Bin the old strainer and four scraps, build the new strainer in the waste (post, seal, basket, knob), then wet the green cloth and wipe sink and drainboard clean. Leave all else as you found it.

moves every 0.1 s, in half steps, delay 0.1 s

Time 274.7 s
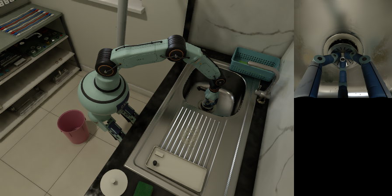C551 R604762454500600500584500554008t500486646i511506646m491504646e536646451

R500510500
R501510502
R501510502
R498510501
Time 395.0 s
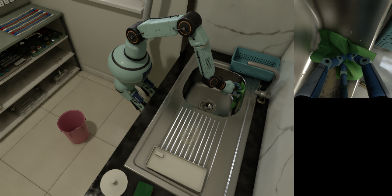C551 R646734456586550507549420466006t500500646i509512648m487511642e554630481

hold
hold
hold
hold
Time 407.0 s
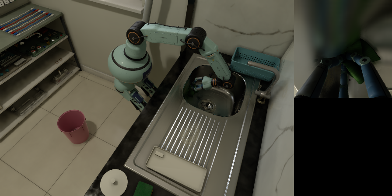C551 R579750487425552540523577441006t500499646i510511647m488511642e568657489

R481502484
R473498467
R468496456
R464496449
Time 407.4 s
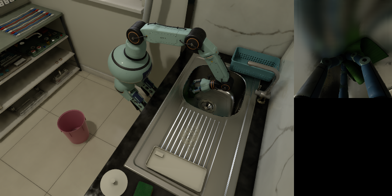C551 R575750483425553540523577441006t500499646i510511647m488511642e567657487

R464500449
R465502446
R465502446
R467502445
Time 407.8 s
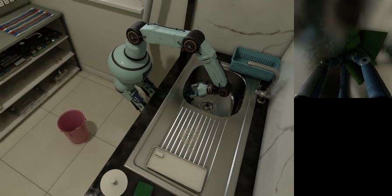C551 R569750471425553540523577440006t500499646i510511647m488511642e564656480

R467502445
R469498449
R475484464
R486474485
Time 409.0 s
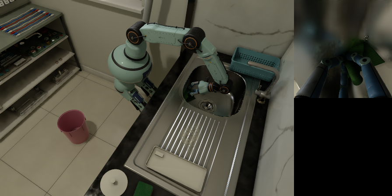C551 R571747476425553539523577440006t500500646i509512647m488512642e564653482

R527496559
R521490550
R503482520
R483480484
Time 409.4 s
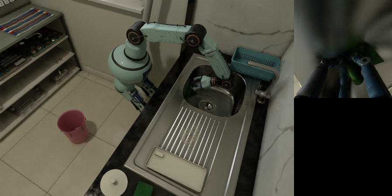C551 R577745486425553539524577440006t500500646i509512647m488512642e567652488

R470486462
R467494450
R467498445
R465498444
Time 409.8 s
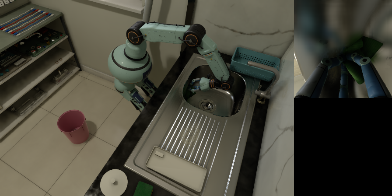C551 R572743477425553540523577440006t500500646i509512647m488512642e564650485

R468498444
R469500446
R469500446
R472500447
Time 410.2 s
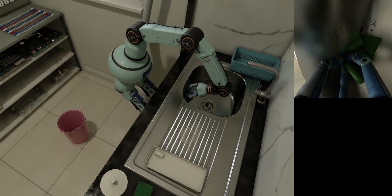C551 R566743465425553540523577441006t500500646i509512647m488512642e561651478

R478500460
R482500471
R486500485
hold
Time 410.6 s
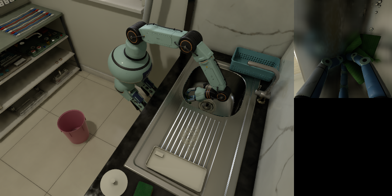C551 R562743457425553540523577441006t500500646i509512647m488512642e558652473

hold
hold
R494486506
R497476514
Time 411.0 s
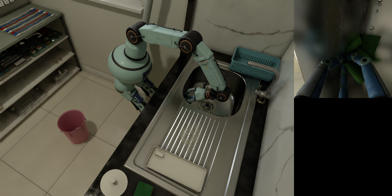C551 R562743457425553539523577440006t500500646i509512647m488512642e558652473

R507480534
R517490551
R522496559
R524498558
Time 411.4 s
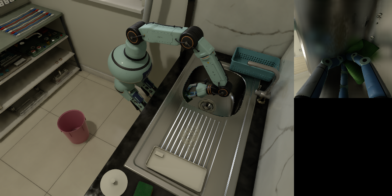C551 R565739464425553539523577440006t500500646i509512647m488512642e559648477

R525500560
R528500560
R527498559
R527498556
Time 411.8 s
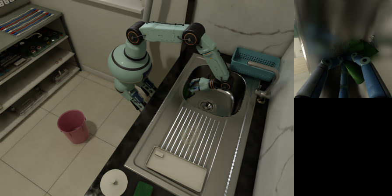C551 R571739476425553539523577440006t500500646i509512647m488512642e563647483

R527498556
R523494549
R508484521
R491478489
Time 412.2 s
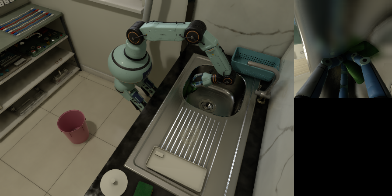C551 R577738486425553539523577440006t500500646i509512647m488512642e566647489

R479484466
R473494453
R470498448
R471498445
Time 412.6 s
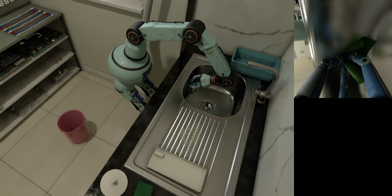C551 R572736478425553540523577441006t500500646i509512647m488512642e563644486

R471498445
R471500445
R472500447
R473496448
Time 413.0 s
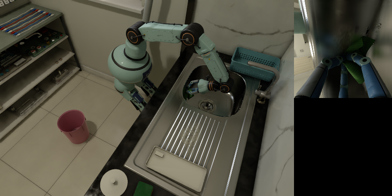C551 R566736466425553540523577441006t500500646i509512647m488512642e560645479

R479484461
R487476480
R503482512
R516492542
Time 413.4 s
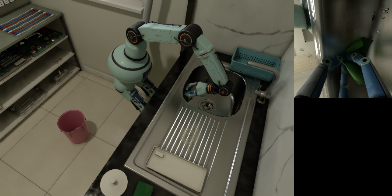C551 R562732459425553540523577440006t500500646i509512647m488512642e557644475

R525498555
R529500555
R531502554
R529500555
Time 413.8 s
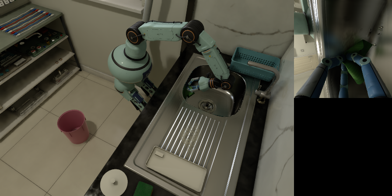C551 R568732470425553539523577440006t500500646i509512647m488512642e559642481

R529500555
R528498553
R525496553
R521494546
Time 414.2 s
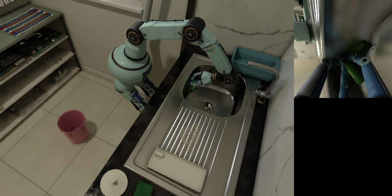C551 R574732482425553539523577440006t500500646i509512647m488512642e563642487

R505486516
R485480483
R471486461
R467494450
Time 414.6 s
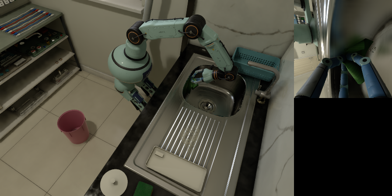C551 R575729483425553539523577440006t500500646i509512647m488512642e563639489

R467498445
R467500445
R468502444
R468502444
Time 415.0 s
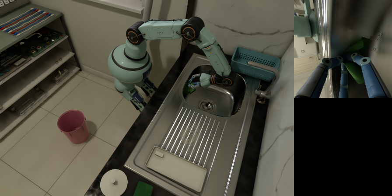C551 R569728472425553540523577441006t500500646i509512647m488512642e560639483

R468502444
R470500448
R476500456
R481498469
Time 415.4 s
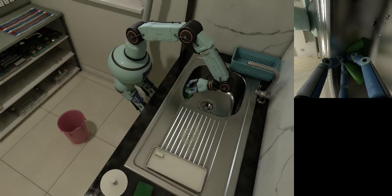C551 R563729461425553540523577441006t500500646i509512647m488512642e557640477

R486498485
hold
hold
hold
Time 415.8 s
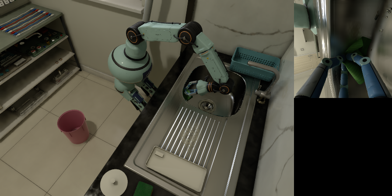C551 R562728458425553540523577440006t500500646i509512647m488512642e555641476

R502502496505496497500
R513506494511490491500
R526508493518484484500
R535510492523480481500
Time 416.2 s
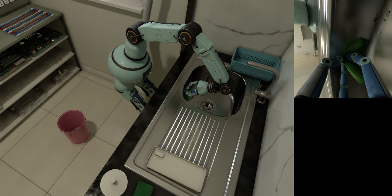C551 R564729457426555539530579447006t500500646i509512647m488512642e556642476

R537510491523478481500
R534508493523478481500
R523506495523478481500
R511504498525478483500
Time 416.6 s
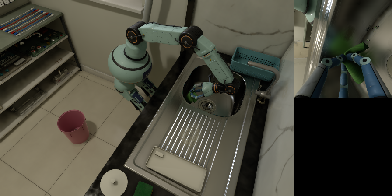C551 R572731456428558537549581468006t500500646i509513647m488511642e558647476

R506502501526478484500
R507502503526476484500
R507502503525476483500
R507500503525476483500
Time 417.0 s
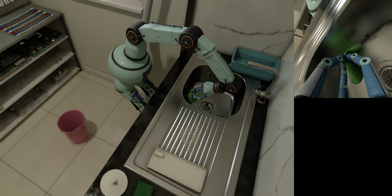C551 R573732456429560536563578494006t500500646i508513647m487511642e559648476

R504500502526478484500
R504502502526478484500
R504502502526476484500
R504500502526476484500
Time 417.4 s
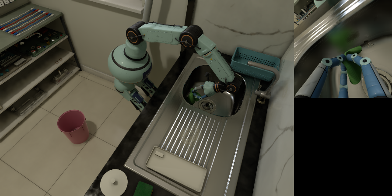C551 R574732456430562536571568520006t500500646i508514647m487510642e559647477

R504498502525476483500
R503498501525478483500
R501500502526478484500
R498500501527476486500
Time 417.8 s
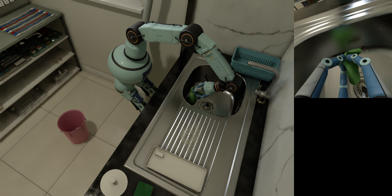C551 R575732457432564536573552545006t500500646i507514647m487510642e559645477

R497500499528476488500
R499500498528476488500
R499500498528476488500i474474476
R496498498528478488500
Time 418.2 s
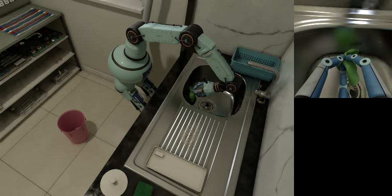C551 R575732457432563536566533567006t500500646i506515647m486509642e558646477

R496498498527478490500
R496498498529476489500
R494498499528476488500
R493500497528476488500
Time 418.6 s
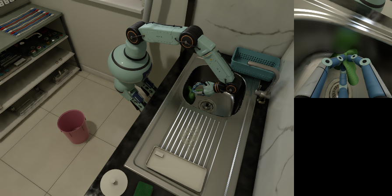C551 R574732456430561538555511583006t500500646i505515647m486509642e558647476

R494500499528476488500
R496500498528476488500
R494498499528476488500
R492498498526478489500
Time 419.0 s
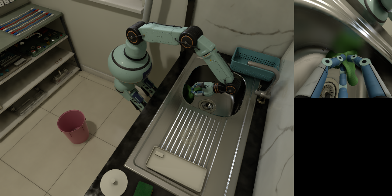C551 R573732456429560537538488592006t500500646i505515647m486508642e558647476

R487500494527478490500
R480500494531478493500
R470500493532478495500
R467502492528482497500
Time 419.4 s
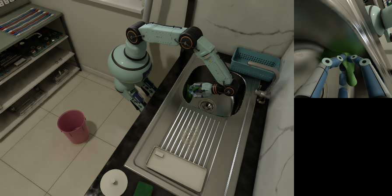C551 R569732455427556539521465591006t500500646i504516646m485507642e558648475

R475504497518490498500
R485504502
R489502505500498500500
R489502505
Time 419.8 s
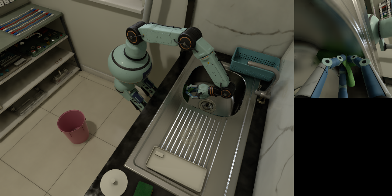C551 R564732454425553540515455588006t500500646i504516646m485507642e557648474

R493502504
hold
R498500501
R498500501
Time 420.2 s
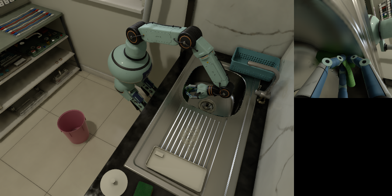C551 R563733455425553539514455588006t500500646i504516646m485507642e556646474

hold
hold
hold
hold
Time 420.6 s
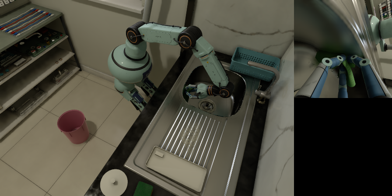C551 R562733455425553539514455588006t500500646i504516646m485507642e556646474

hold
hold
hold
hold
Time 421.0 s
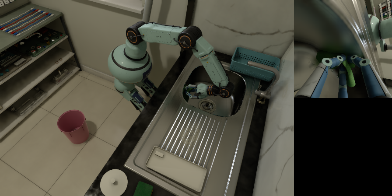C551 R562733455425553539514455588006t500500646i504516646m485507642e556646474

R498502508
R500504519
R510504536
R521502550
